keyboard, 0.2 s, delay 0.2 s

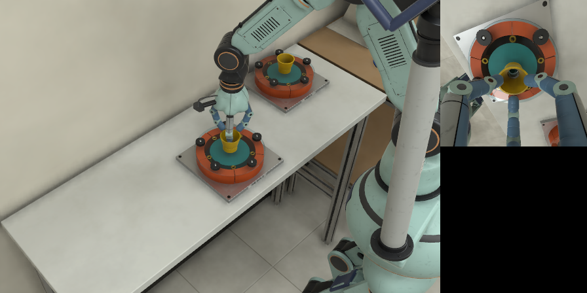R 34 971 998, 0 100 0, 9 0 100, 35, tips 0 -26 146, 22 13 146, -22 12 146. Base. Camera 1932, 0 72 69, 100 -1 0

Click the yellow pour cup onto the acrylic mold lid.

> f2 z3
